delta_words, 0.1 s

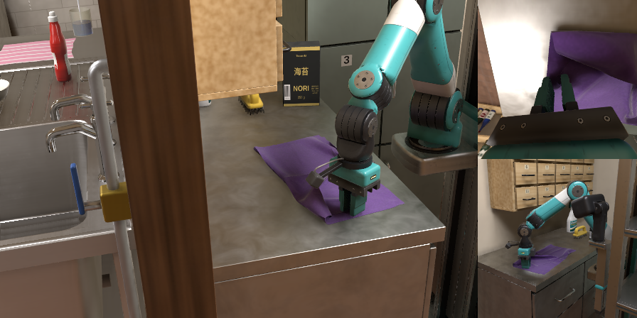R 206 671 1075, 0 100 0, -65 0 76, 16. Camera 690, -2 46 89, 100 5 0

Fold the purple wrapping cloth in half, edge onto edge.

R left 1 down 3
